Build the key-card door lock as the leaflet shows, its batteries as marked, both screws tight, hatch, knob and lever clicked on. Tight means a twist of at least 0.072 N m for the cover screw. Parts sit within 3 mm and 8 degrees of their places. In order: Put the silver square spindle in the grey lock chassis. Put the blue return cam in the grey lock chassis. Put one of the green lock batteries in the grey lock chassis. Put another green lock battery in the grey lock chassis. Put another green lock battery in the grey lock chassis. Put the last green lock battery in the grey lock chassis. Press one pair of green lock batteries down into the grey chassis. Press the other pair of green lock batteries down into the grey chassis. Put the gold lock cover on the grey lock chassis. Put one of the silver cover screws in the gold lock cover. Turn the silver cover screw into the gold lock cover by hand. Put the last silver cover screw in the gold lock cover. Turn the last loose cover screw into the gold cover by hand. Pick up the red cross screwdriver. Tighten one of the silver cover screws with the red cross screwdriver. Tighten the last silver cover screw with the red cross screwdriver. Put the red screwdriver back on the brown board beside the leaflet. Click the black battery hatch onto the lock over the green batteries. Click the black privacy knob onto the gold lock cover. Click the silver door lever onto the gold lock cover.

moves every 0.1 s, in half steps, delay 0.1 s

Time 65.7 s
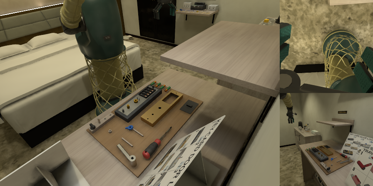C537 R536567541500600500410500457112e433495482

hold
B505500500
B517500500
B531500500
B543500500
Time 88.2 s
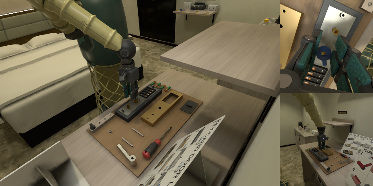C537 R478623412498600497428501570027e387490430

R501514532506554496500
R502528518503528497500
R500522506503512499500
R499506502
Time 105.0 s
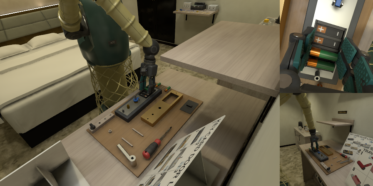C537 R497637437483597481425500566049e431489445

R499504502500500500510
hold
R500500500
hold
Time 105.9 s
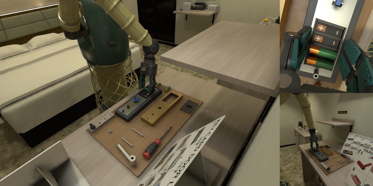C537 R498634439484597480421500561060e429487445

R529480536500438500504e495490507
R535490545499426502500e501496504
R538492548500420500500
R540498548500418500500e500506494
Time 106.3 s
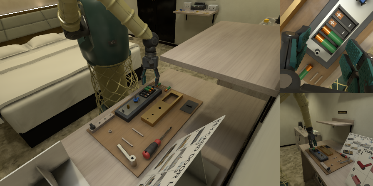C537 R505631447496597474401499512064e429486447

R540502548500416500497e498514487
R540510548500416500500e500520483
R541516547501420498500e505526481
R536530543503428499500e514532479
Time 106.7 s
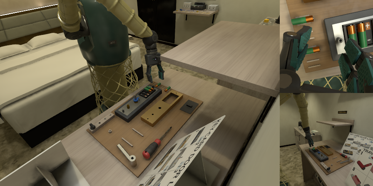C537 R514633457512596477413499451061e429490443

R529546536502438501500e523540478
R519554524500460500500e527540484
R507548511501484498500e523532489
R501526503501496498500
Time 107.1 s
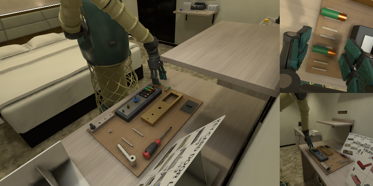C537 R519643463518597482432499426061e435498440

R500508500
hold
hold
R497512497
R496522492
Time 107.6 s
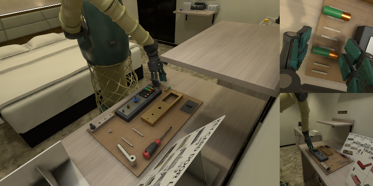C537 R519645463519597482433500426061e436499440

R498518493
hold
hold
R499498502500500500481
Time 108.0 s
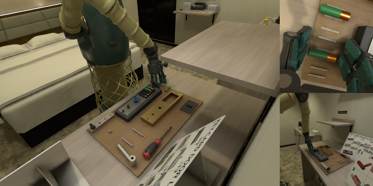C537 R518648462519597482433500426061e437501439

hold
R500500500
hold
hold
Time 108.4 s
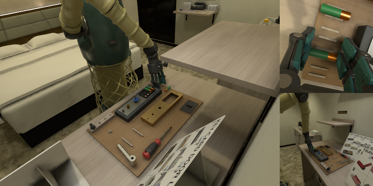C537 R518648462519597483433500426050e436500439

hold
R500498500
R500488500
R499478502
R499484502
R500494500
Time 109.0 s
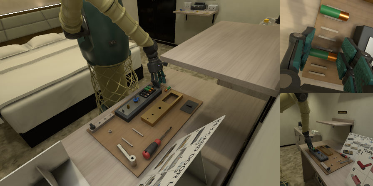C537 R518645462519597482432500426050e435498440

hold
hold
R498476499500496500500
R496452494500488500500e460478494
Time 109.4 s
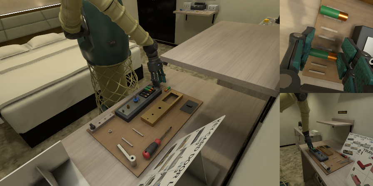C537 R518644462519597483433500426050e434497440

R487440483500466500500e428480476
R477442470500446500500e404492461
R474456467500438500500e399512449
R472476466500436500500e405532444
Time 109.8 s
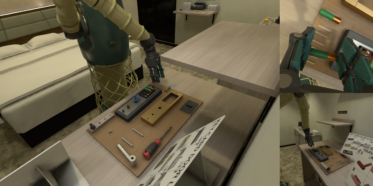C537 R515632457523597488458499409050e415495433

R472488464500434500500e410546442
R474494465502434501500e413560441
R472498464500434500500e412580438
R470502466500432500500e416584444
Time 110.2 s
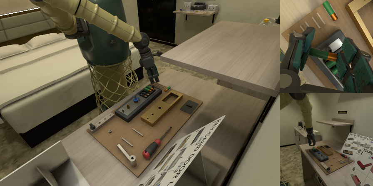C537 R509629450526597501506500400050e396509420

R468504465500432500500e428576457
R470506466500432500500e440570466
R470510466500430500500e451568472
R473518469500436500500e466560477
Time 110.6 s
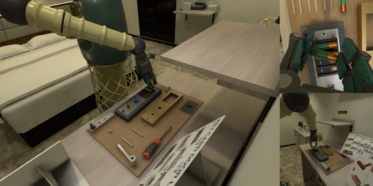C537 R502630442522597514555500416050e381524412

R482528481500458500500e486544484
R493526491500480500500e499528491
R498514499497492501500
hold
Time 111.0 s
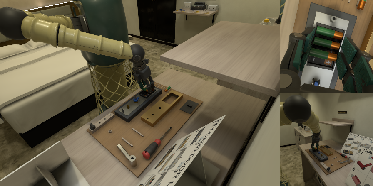C537 R499635438517596520575500434050e380531409

R500500500
hold
hold
R502500501
R503502499
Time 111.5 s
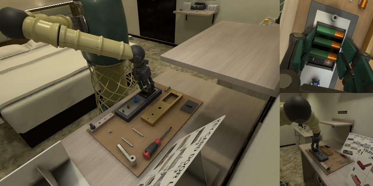C537 R499635438517597519576500435050e380531409

R503510499
R502518501
R500514500
R500504500
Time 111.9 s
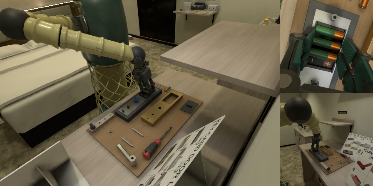C537 R499637438517597519576500435050e381532409

R500504500501502498500
hold
hold
R500504500500500500514
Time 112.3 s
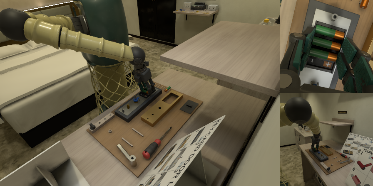C537 R499637438517597519575500434050e381532409

R500504500500500500510
hold
hold
R501498503
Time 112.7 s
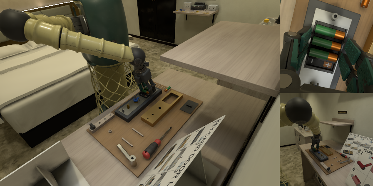C537 R499638438517597519576500434060e381532409

hold
hold
hold
R504482501500494500500
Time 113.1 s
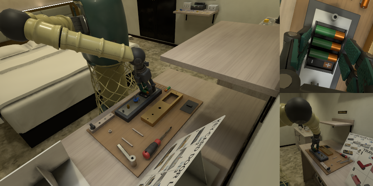C537 R499638438517597519575500434060e381532409

R511466506500482500500
R526466516500460500500e526510499
R542478526500440500504e553526496
R554490528500426500500e573532497
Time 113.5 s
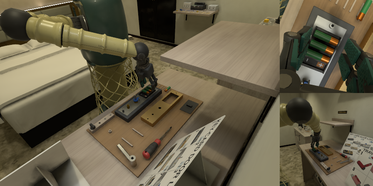C537 R504632441511597523591499458060e386534409

R557496531500418500500e589534500
R556500533500416500497e592530506
R554500532500416500500e596528511
R554508532500416500500e596530516
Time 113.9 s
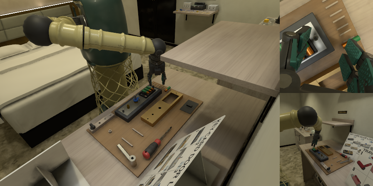C537 R516631448495597526598500520061e406540410

R555518531500418500500e595532520
R550534527498428499500e588534521
R541548523498440499500e574538518
R524552515500462500500
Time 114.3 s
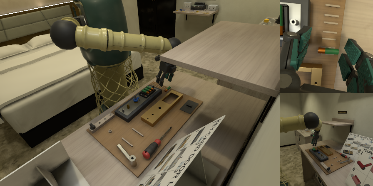C537 R527638454482597519573500569061e425548414

R511548506500482500500
R502530501
R500508500499500497500
hold
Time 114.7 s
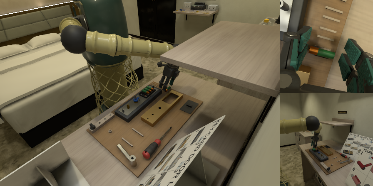C537 R528645455481597518567500574061e429552415

hold
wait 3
R498500499
R498500499
hold
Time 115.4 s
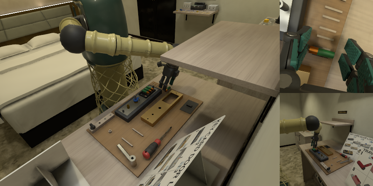C537 R528645455481597517567500574061e428551415

hold
R498512499
R497522497
R496518499
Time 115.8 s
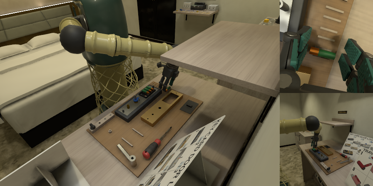C537 R528647455481597518567500574061e428553415

hold
hold
R500498500500502500481
hold
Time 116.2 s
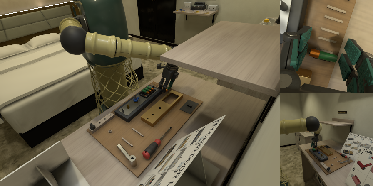C537 R528648455481597518567500574060e428553415

R500500500500500500500
R500500500
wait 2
R500498500
R500488500e496502499
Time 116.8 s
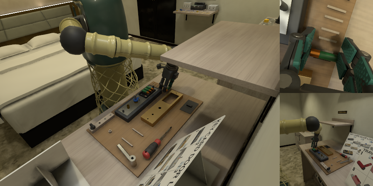C537 R528647454481597518567500574050e428553415

R500478500
R499484502
hold
hold
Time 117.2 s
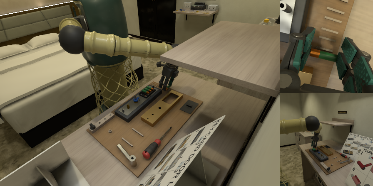C537 R528645455481597518567500574050e428552414

hold
R500472500500502500500
R498444499500508500500
R492422497500526500500e470458495
